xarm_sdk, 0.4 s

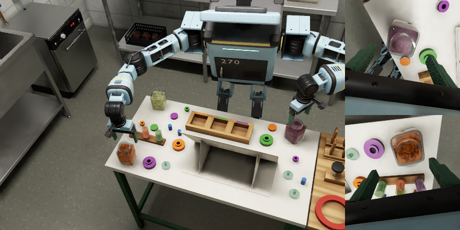R 594 -478 168, -1 1 -100, 1 -100 -1, 96. L 331 302 163, 0 0 -100, 74 -67 0, 96. Base. Camera 1456 115 1410, -62 -24 -74, -25 96 -11
right.set_servo_cartesian([594.0, -477.9, 168.1, -179.4, 0.3, 0.3])
right.set_gripper_position(743)
left.set_servo_cartesian([331.4, 301.6, 163.0, 179.9, 0.1, 47.9])
left.set_gripper_position(741)
base.move(0.0, 0.0, 0.0)

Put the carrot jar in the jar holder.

right.set_servo_cartesian([606.1, -493.6, 159.8, -180.0, 0.1, 0.8])
left.set_servo_cartesian([331.1, 301.8, 163.0, 179.9, 0.1, 47.9])
base.move(-0.1, 0.1, 0.0)
